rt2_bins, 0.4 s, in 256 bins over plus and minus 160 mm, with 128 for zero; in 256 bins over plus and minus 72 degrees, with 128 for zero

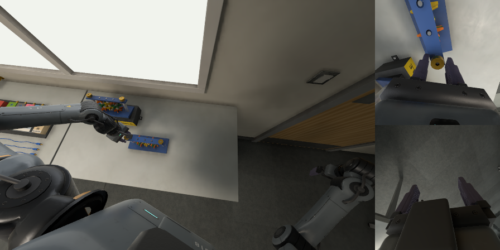R 501 -584 182, -2 -33 -95, -11 -94 33, 94. L 220 442 123, 0 0 -100, -100 9 0, 40. Base. Head 28 69. Camera 210 26 845, 32 17 -93, 46 -89 0

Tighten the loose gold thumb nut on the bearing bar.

0 128 128 128 128 128 128 0 128 128 128 128 128 202 148 128 128 128 128 128
